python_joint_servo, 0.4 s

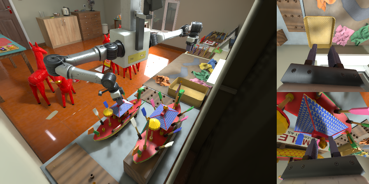R joints 78 96 -90 137 -93 62 165, 326 -374 963, 19 27 -94, -82 58 0, 34. L joints 112 70 -86 123 111 -106 57, 380 331 1170, 0 0 -100, 0 100 0, 34. Torso joints 322. Base. Camera 860 -758 1552, -55 57 -62, 69 72 4
right.servo_j([1.366, 1.677, -1.573, 2.389, -1.618, 1.085, 2.877])
right.gripper.move(0.034)
left.servo_j([1.963, 1.213, -1.506, 2.153, 1.934, -1.854, 1.000])
left.gripper.move(0.034)
torso.move(0.322)
base.move(0.000, 0.000, 0.000)

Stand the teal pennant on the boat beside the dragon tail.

right.servo_j([1.436, 1.731, -1.521, 2.394, -1.513, 1.178, 2.798])
left.servo_j([1.969, 1.210, -1.502, 2.148, 1.940, -1.861, 1.000])
torso.move(0.318)
